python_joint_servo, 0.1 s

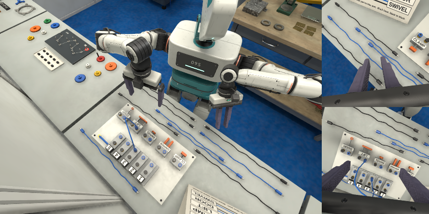R joints 116 29 -76 89 -66 115 -112, 419 -135 1176, 0 0 -100, 0 100 0, 128. L joints 132 45 -102 142 -80 97 -54, 342 221 1057, 39 28 -88, 57 -82 0, 28. Torso joints 349. Base. Camera 738 82 1767, -45 -20 -87, -42 91 0
right.servo_j([2.018, 0.509, -1.332, 1.547, -1.151, 2.013, -1.960])
right.gripper.move(0.128)
left.servo_j([2.310, 0.786, -1.783, 2.470, -1.394, 1.685, -0.943])
left.gripper.move(0.028)
torso.move(0.349)
base.move(0.000, 0.000, 0.000)

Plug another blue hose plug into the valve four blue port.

right.servo_j([2.018, 0.511, -1.331, 1.550, -1.152, 2.012, -1.959])
left.servo_j([2.310, 0.783, -1.783, 2.469, -1.393, 1.686, -0.942])
base.move(0.000, 0.000, 0.095)
